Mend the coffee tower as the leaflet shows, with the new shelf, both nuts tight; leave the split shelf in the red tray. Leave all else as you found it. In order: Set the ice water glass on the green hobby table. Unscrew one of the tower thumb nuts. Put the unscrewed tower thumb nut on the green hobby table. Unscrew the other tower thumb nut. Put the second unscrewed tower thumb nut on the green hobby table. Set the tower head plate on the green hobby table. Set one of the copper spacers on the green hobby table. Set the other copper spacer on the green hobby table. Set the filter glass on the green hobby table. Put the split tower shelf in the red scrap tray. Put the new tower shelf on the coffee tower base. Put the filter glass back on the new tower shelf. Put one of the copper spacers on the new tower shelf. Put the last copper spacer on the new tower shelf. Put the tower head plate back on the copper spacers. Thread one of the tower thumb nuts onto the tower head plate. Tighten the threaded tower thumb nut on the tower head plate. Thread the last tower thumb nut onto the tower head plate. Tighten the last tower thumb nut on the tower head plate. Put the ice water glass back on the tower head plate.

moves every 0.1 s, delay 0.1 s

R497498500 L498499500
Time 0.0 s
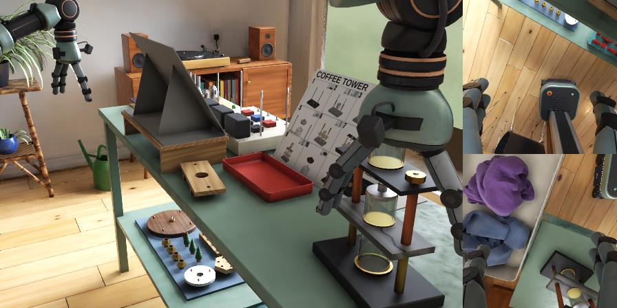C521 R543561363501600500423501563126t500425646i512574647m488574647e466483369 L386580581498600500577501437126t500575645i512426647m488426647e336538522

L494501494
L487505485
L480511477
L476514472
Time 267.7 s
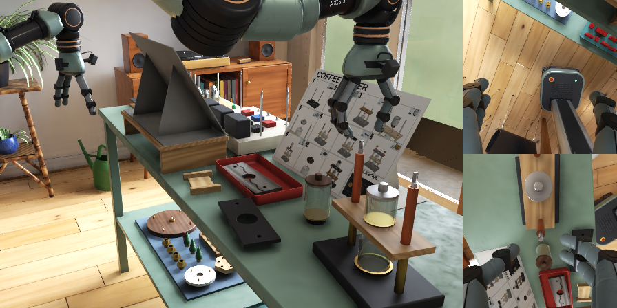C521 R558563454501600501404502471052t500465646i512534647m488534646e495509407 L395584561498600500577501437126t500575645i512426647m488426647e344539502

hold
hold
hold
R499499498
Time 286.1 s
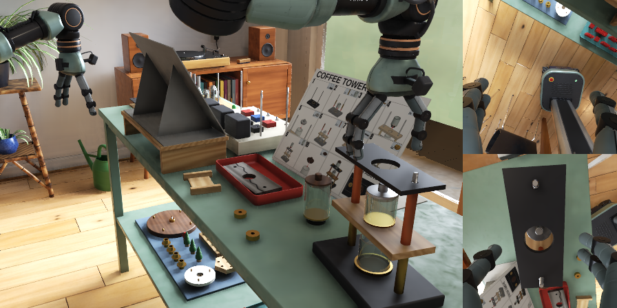C521 R564566434501600501404501472101t500441646i512558646m488558646e496501394 L395584561498600500577502437126t500575645i512426647m488426647e344539502

R490494507t500501500
R484491511
R479490516t500503500i500497500m500497500
R471495520500501500500t500507501i500494501m500494501
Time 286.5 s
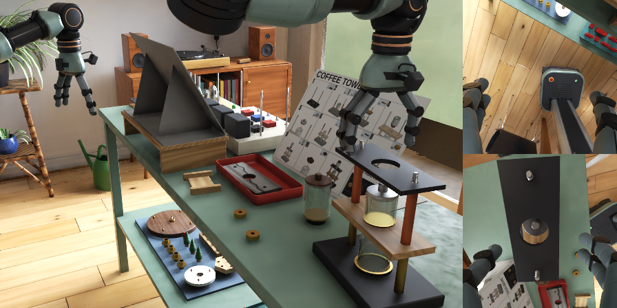C521 R560564437501600502404501472100t500441646i512558646m488558646e495500392 L395584561498600500577501437126t500575645i512426647m488426647e344539502

R465500524500502500500t500502500i500496500m500496500
R460502526500503500500t500502500i500496500m500496500
R460502526500503500500t500501499i500496500m500496500
R462506525500503500500i500495500m500495500
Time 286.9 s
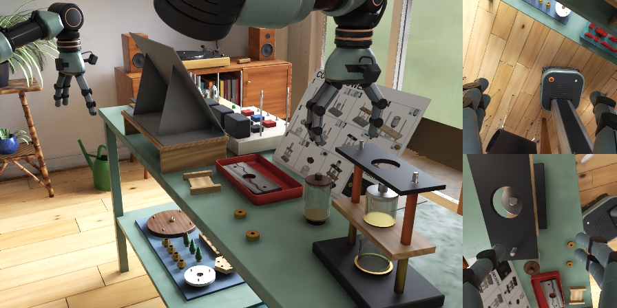C521 R547563447502600501403502474091t500445646i512553647m488553647e492502389 L395584561498600500577502437126t500575645i512426647m488426647e344539502

R464514524500503501500t500506500i500495500m500495500
R469525520500503501500t500504500i500495500m500495500
R473534516500504500500t500507500i500495500m500495500
R474538514500504500500t500509500i500495500m500495500
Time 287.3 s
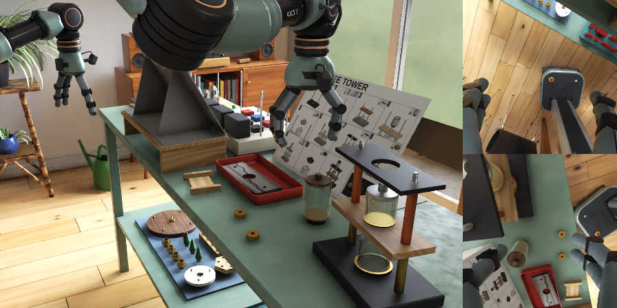C521 R532570456501600501402501478081t500450646i512548647m488548647e485513393 L395584561498600500577502437126t500575645i512426647m488426647e344539502

R473538515500504500500t500509500i500495500m500495500
R473538515500504500500t500508500i500495500m500495500
R473538514500504500500t500504500i500495500m500495500
R475538512500503500500t500504500i500495500m500495500
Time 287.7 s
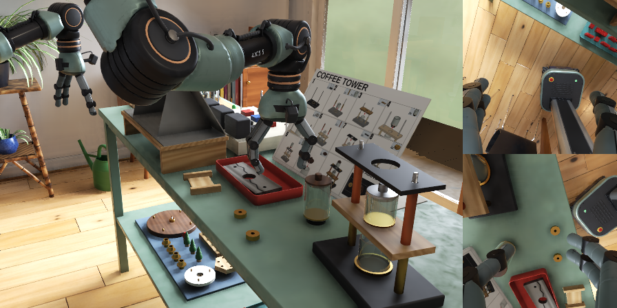C521 R522587463501600501401501485066t500459646i512542647m488542647e473525401 L395584561498600500577502436126t500575645i512426647m488426647e344539502

R479539511501503499500t500505500i500495500m500495500
R484539507i500495500m500495500
R488538504t500504500i500495500m500495500
R490536503t500504500i500497500m500497500
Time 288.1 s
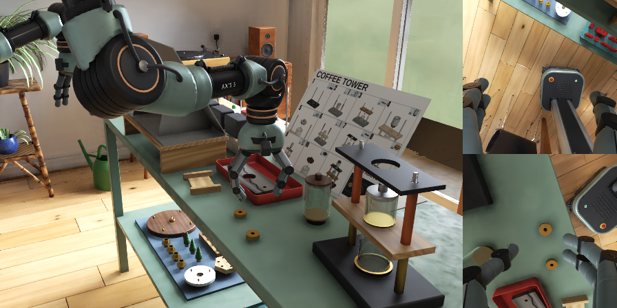C521 R513603467501600501401501489055t500464646i512537647m488536647e462532408 L395584561498600500577501437126t500575645i512426647m488426647e344539502

R492532503t500512498i500491499m500491499
R495526502t500504499i500497499m500497499
R498521501t500497500i500499500m500500501
R499517500i500503501m500503501
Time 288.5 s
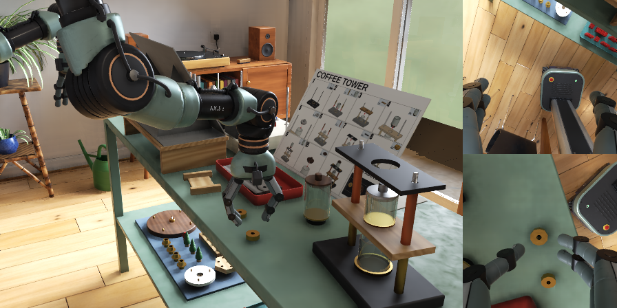C521 R510618468501600501401501489040t500473644i512530646m488530646e458535414 L395584561498600500577501437126t500575645i512426647m488426647e344539502

R500514499
R500510499500500500500i500501500
R500507500
R500504500
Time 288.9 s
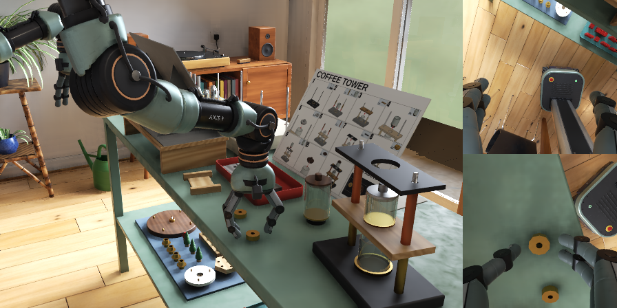C521 R510624468501600501401501488049t500467645i512532647m488532647e458535417 L395584561498600500577501437126t500575645i512426647m488426647e344539502

R500501500
hold
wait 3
R500500500
hold
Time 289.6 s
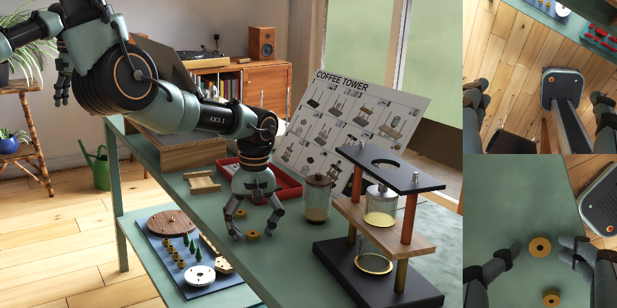C521 R510626468501600501401501488049t500466645i512532647m488532647e458535418 L395584561498600500577501437126t500575645i512426647m488426647e344539502

hold
R499499499
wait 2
R499500498t500502500i500499500m500498499
R499500497t500508499i500494499m500493499
Rt500505500i500495500m500495500
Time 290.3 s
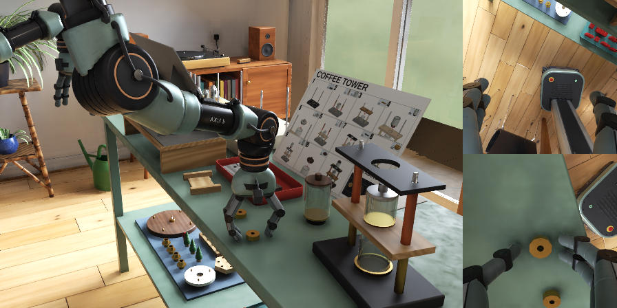C521 R510626468501600501401501488048t500467645i512532647m488532647e458535418 L395584561498600500577501437126t500575645i512426647m488426647e344539502

Rt500504500i500495500m500496500
Rt500504501i500496501m500496501
Ri500496500m500495500
Rt500504500i500495500m500495500
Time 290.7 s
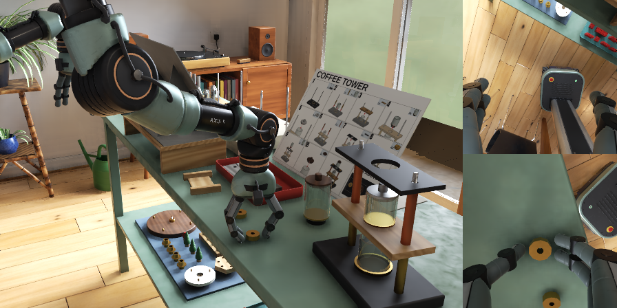C521 R510626468501600501401501488037t500473645i512526646m488526647e458535418 L395584561498600500577501437126t500575645i512426647m488426647e344539502

Rt500505500i500495500m500494500
Rt500505500i500495500m500495500
Rt500505500i500495500m500495500
Rt500501500i500495500m500498500
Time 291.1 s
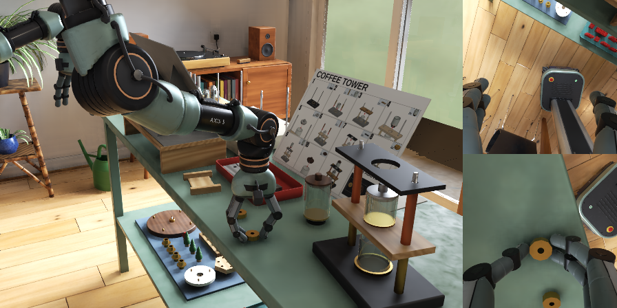C521 R510626468501600501401501488025t500478646i512521647m488520647e458535418 L395584561498600500577501437126t500575645i512426647m488426647e344539502

Rt500502499i500499499m500498499
Rt500510496i500494497m500492497
Rt500519493i500488496m500486495
Rt500522491i500485495m500483494
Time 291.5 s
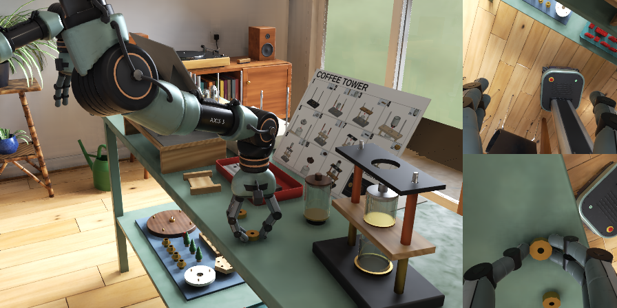C521 R510626468501600501401501488023t500479645i512519646m488519647e458535418 L395584561498600500577501437126t500575645i512426647m488426647e344539502

Ri500485495
Ri500484494m500482493
hold
hold
R499496499
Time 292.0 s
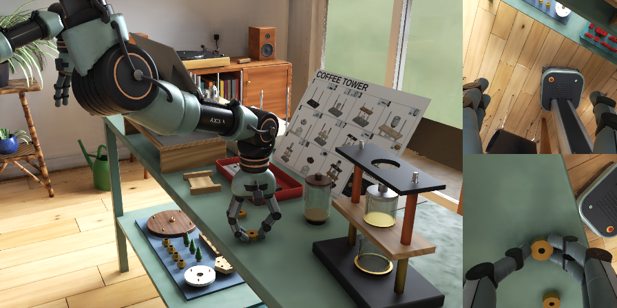C521 R510626468501600501401501488020t500482645i512518646m488518646e458535418 L395584561498600500577501437126t500575645i512426647m488426647e344539502

R499492499
R501485498
R504478497
R509467493
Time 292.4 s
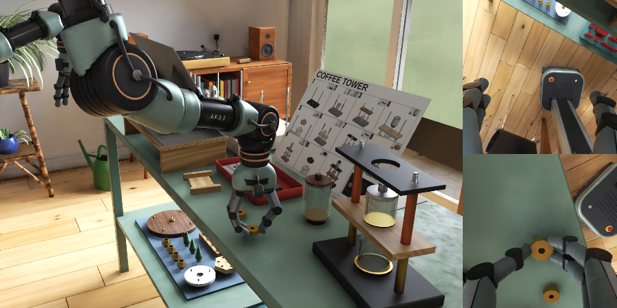C521 R511622468501600501401501488020t500482645i512518646m488518646e458535416 L395584561498600500577501437126t500575645i512426647m488426647e344539502

R513457490
R517452489
R517452489
R517452488
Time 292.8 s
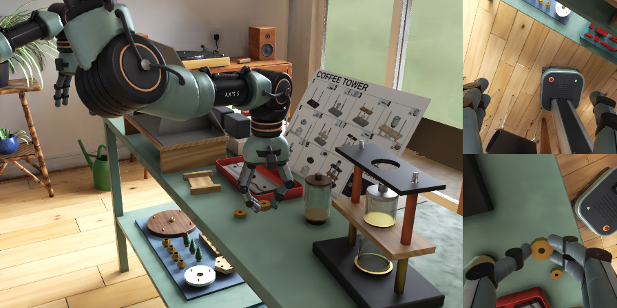C521 R517604464502600501401502488020t500482645i512518646m488518646e463532407 L395584561498600500577501437126t500575645i512426647m488426647e344539502

R517453487
R520457484
R524461480
R527461478
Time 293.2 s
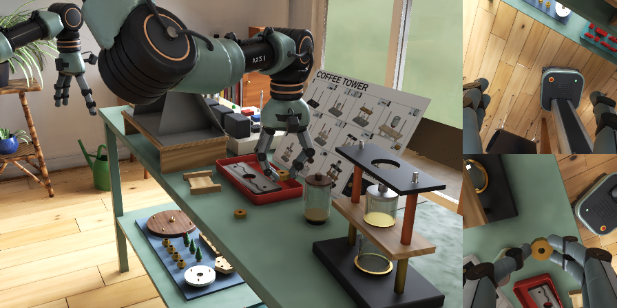C521 R526586458501600501401502488019t500482645i512518646m488518646e474523397 L395584561498600500577501437126t500575645i512426647m488426647e344539502

R528461479
R528460480
R526462480
R527469478
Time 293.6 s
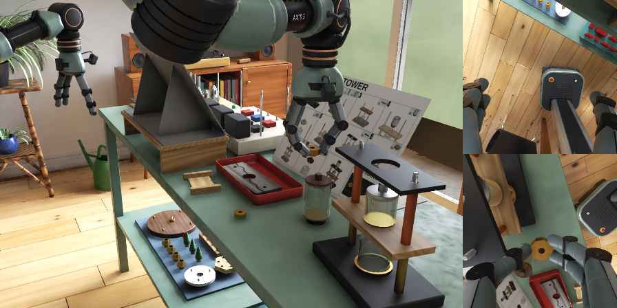C521 R538570449501600501401501488019t500482645i512518646m488518646e487508388 L395584561498600500577501437126t500575645i512426647m488426647e344539502

R529477474
R531486471
R531492469
R530495469
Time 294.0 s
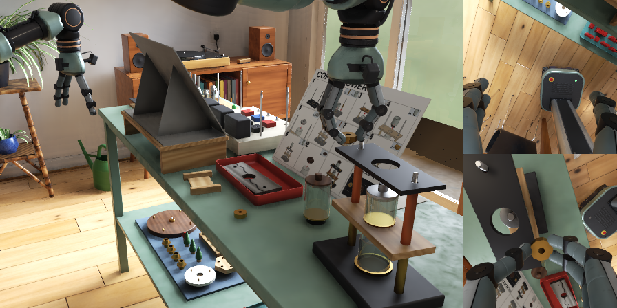C521 R551562438501600501401501488019t500482645i512518646m488518646e494495384 L395584561498600500577501437126t500575645i512426647m488426647e344539502

R528496471
R523499472
R519501473
R517502474
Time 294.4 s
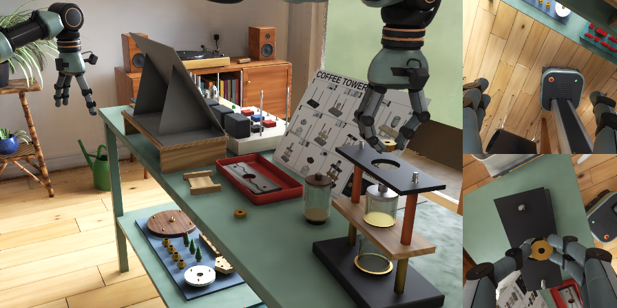C521 R563561426501600501401501488019t500482645i512518646m488518646e496492385 L395584561498600500577501437126t500575645i512426647m488426647e344539502

R516502476
R513503481
R508504488
R504503493
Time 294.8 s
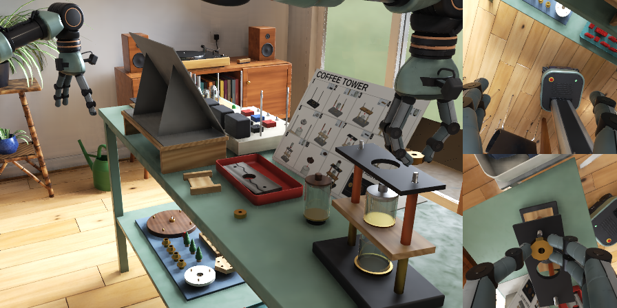C521 R570563417501600502401501488019t500482645i512518646m488518646e498493388 L395584561498600500577502437126t500575645i512426647m488426647e344539502

R501502496
R499502498
R498502499
hold
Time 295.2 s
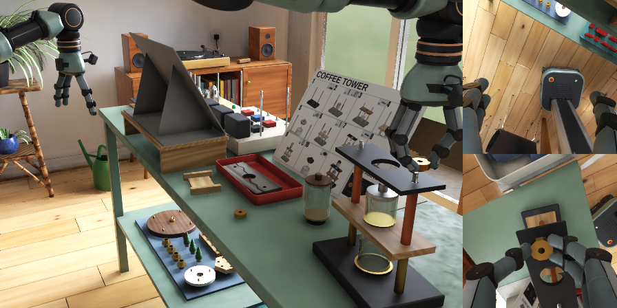C521 R571565416501600501401501488019t500482645i512518646m488518646e498494389 L395584561498600500577501437126t500575645i512426647m488426647e344539502

hold
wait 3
R498497500
hold
hold
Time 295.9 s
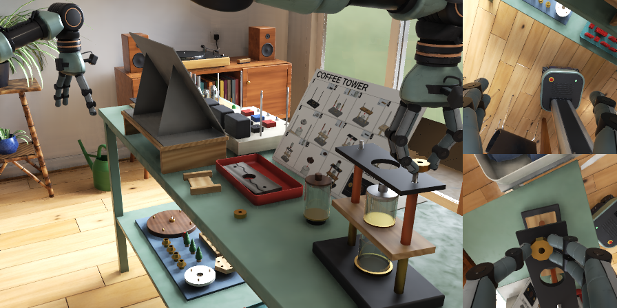C521 R571565416501600501401501488019t500482645i512518646m488518646e498494389 L395584561498600500577502437126t500575645i512426647m488426647e344539502

hold
R497499500
hold
R496499499
R496499500
R496499500
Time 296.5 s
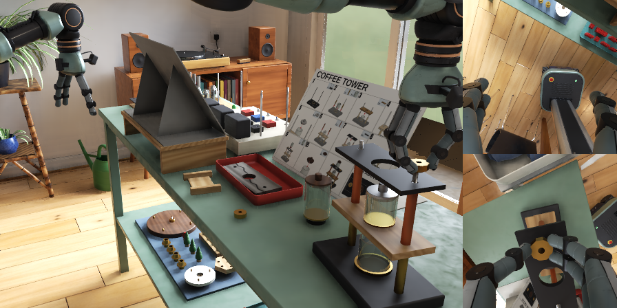C521 R571565416501600501401501488019t500482645i512518646m488518646e498494389 L395584561498600500577501437126t500575645i512426647m488426647e344539502

hold
R497498499
R497498499
hold
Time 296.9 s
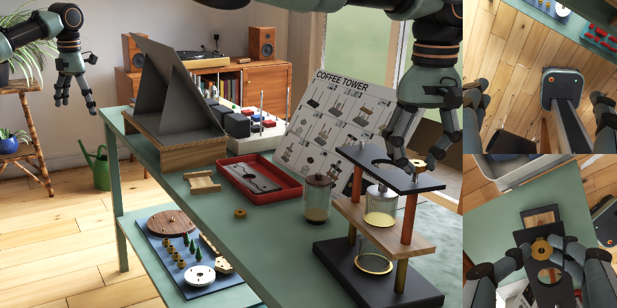C521 R570565416501600501401501488019t500482645i512518646m488518646e497493388 L395584561498600500577501437126t500575645i512426647m488426647e344539502

hold
R498498500
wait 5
R499499500
hold
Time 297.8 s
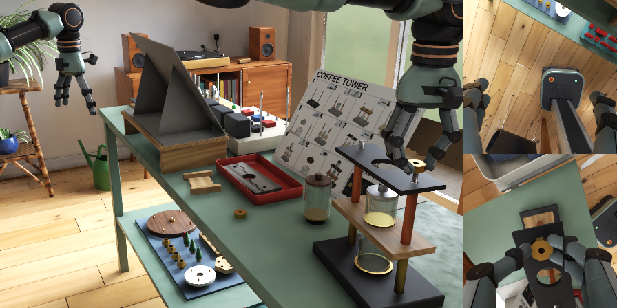C521 R570565416501600501401501488019t500482645i512518646m488518646e497493388 L395584561498600500577502437126t500575645i512426647m488426647e344539502

R498500500
R498500499
R498500499
R498500500
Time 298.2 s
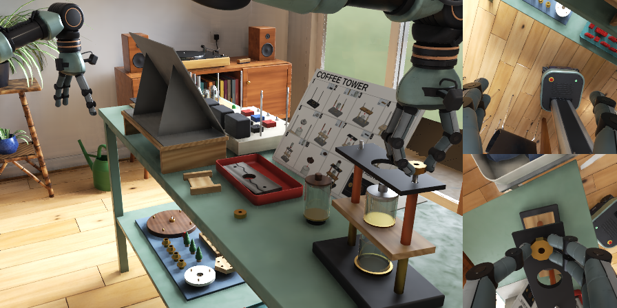C521 R570566416501600501401501488019t500482645i512518646m488518646e497494388 L395584561498600500577502437126t500575645i512426647m488426647e344539502

R498500500
R499501500
hold
R498500500
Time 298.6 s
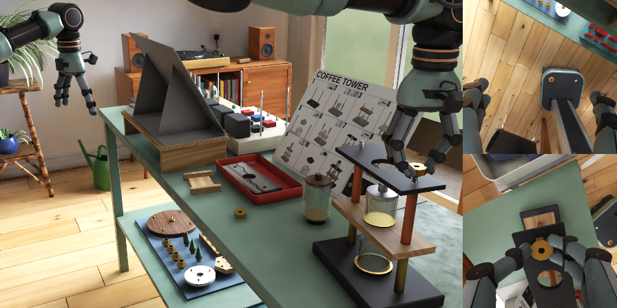C521 R570567416501600501401501488019t500482645i512518646m488518646e497494389 L395584561498600500577502437126t500575645i512426647m488426647e344539502

R498500500
hold
R499499499
hold
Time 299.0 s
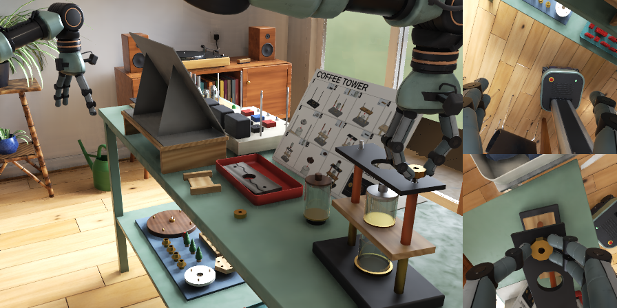C521 R570567416501600501401501488019t500482645i512518646m488518646e497495389 L395584561498600500577502437126t500575645i512426647m488426647e344539502

hold
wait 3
R498499499
R498500499
R498500500
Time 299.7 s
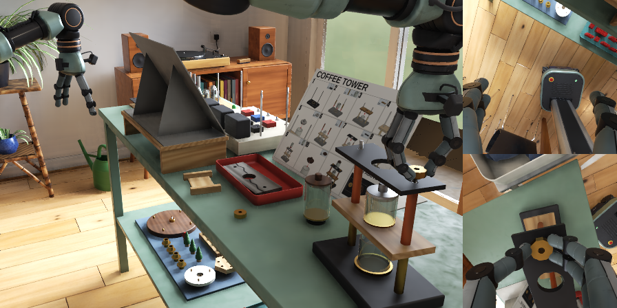C521 R570568415501600501401501488019t500482645i512518646m488518646e497495389 L395584561498600500577501437126t500575645i512426647m488426647e344539502

R498500500
R498500500
R498500500
R498500500
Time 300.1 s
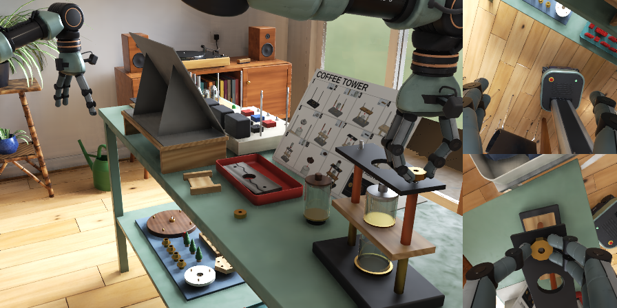C521 R570569416501600501401501488019t500482645i512518646m488518646e497495389 L395584561498600500577502437126t500575645i512426647m488426647e344539502

R498500500
hold
hold
R498501500
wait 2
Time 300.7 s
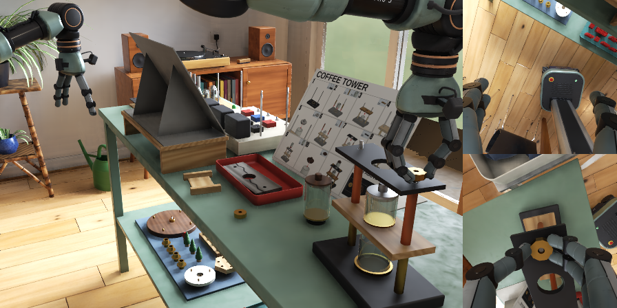C521 R570569416501600501401501488019t500482645i512517646m488518646e497496390 L395584561498600500577501436126t500575645i512426647m488426647e344539502

R498500499500522500500
R497500499500545500500
R497500499500555500500
R497500500500556500500
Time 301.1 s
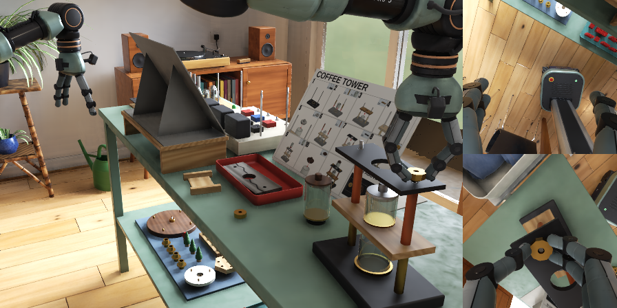C521 R571569416501600501404501528019t500481645i512517646m488518646e497496389 L395584561498600500577502437126t500575645i512426647m488426647e344539502

R496500500500557500500
R496500500500556500500
R496500501500556500500
R496500501500557500500
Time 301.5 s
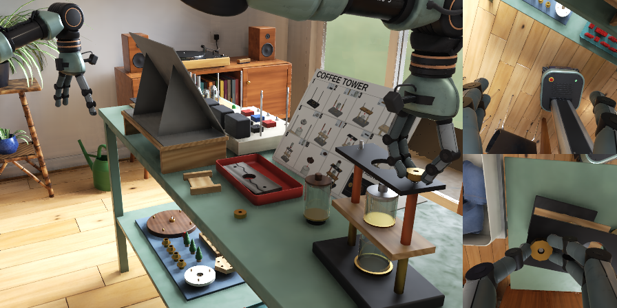C521 R571569416501600499454501589019t500481645i512517646m488518646e497495389 L395584561498600500577501437126t500575645i512426647m488426647e344539502

R496500501500557500500
R496500502500556500500
R497500502500556500500
R497500502500557500500
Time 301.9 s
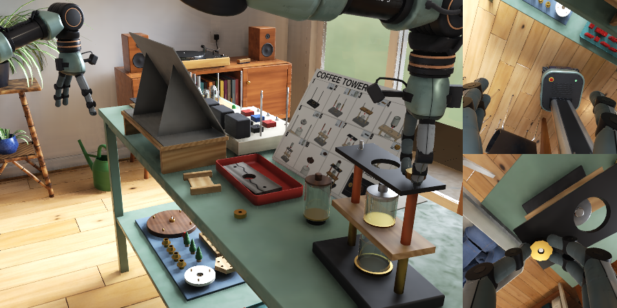C521 R572569415501600498532502595019t500481645i512517646m488518646e497495388 L395584561498600500577501436126t500575645i512426647m488426647e344539502

R497499502501557500500
R498499502501556500500
R498499503500556500500
R498499503500557500500
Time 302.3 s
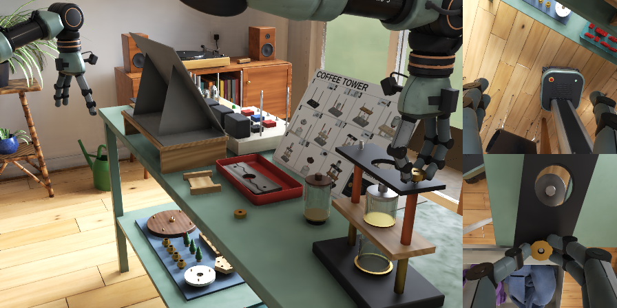C521 R572569415499600499591502542019t500481645i512517646m488518646e497495388 L395584561498600500577502436126t500575645i512426647m488426647e344539502

R498500502500557500500
R499500502500556500500
R499500502500556500500
R499500501501557499500
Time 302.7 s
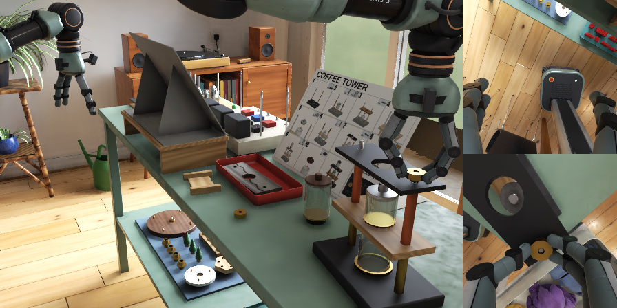C521 R571569414498600499593502463019t500481645i512517646m488518646e497496389 L395584561498600500577501437126t500575645i512426647m488426647e344539502

R499500501501557499500
R499500501500557500500
R499500501500556500500
R499500501500556500500
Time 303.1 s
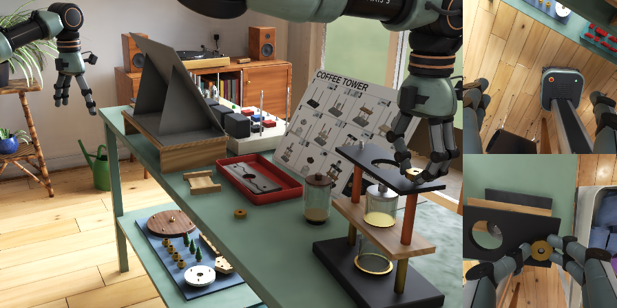C521 R570569414499600501537501407019t500481645i512517646m488518646e497496390 L395584561498600500577502437126t500575645i512426647m488426647e344539502

R499500501500555500500
R499499500501556500500
R499499500501556500500
R499500500500552500500
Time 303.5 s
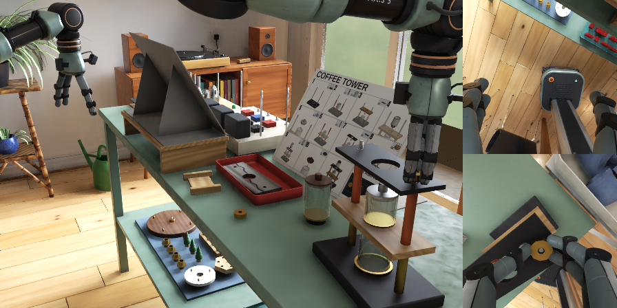C521 R570569415500600502459502409019t500481645i512517646m488518646e497496390 L395584561498600500577501436126t500575645i512426647m488426647e344539502

R499500500500535500500
hold
hold
hold
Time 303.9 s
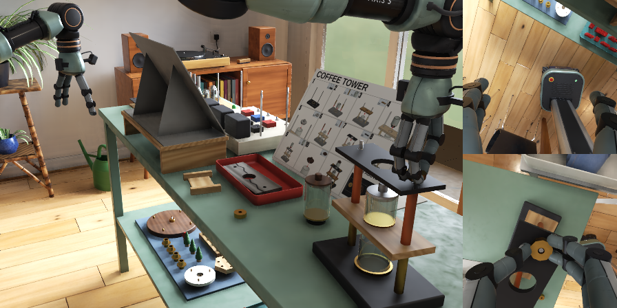C521 R570569415500600502426501432020t500481645i512518646m488518646e497496390 L395584561498600500577501437126t500575645i512426647m488426647e344539502

Rt500510496i500493497m500492497
Rt500499500i500499500m500499500
Rt500498500i500501500m500501500
Rt500497500i500502500m500502500
Rt500497500i500503500m500503500
Rt500492500i500508500m500508500
Rt500492500i500510500m500509500
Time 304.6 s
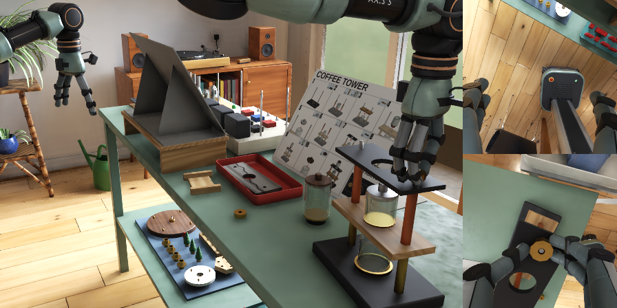C521 R570569415500600502427501432027t500477645i512521646m488521646e497496390 L395584561498600500577502437126t500575645i512426647m488426647e344539502

Rm500507500
Ri500504500m500503500
hold
R498498500500488500500
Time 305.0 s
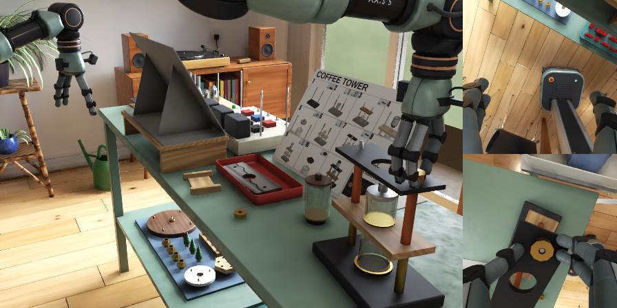C521 R570569415500600502427501432042t500470645i512529646m488529646e497496390 L395584561498600500577501437126t500575645i512426647m488426647e344539502

R498498500500467500500
R498499500500451499500
R498499500500445499500
R498498500500444500500
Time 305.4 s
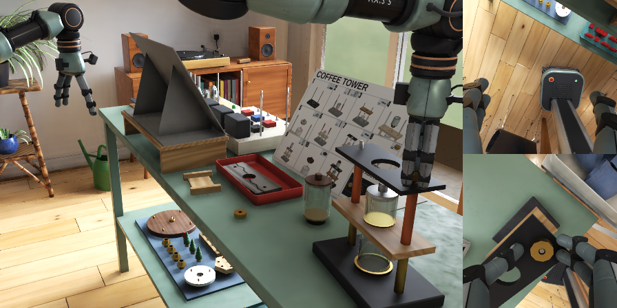C521 R570569415500600502469502405042t500470645i512529646m488529646e497496390 L395584561498600500577502437126t500575645i512426647m488426647e344539502

R498498500500445500500
R498498500500446500500
R498498499500445500500
R498499499500445500500
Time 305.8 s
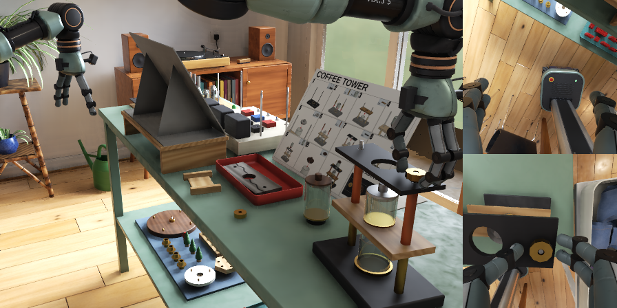C521 R571569414498600501547502412042t500470645i512529646m488529646e497496390 L395584561498600500577501437126t500575645i512426647m488426647e344539502

R498499499500444500500
R498498500500444500500
R498498500500445500500
R498498500500444500500
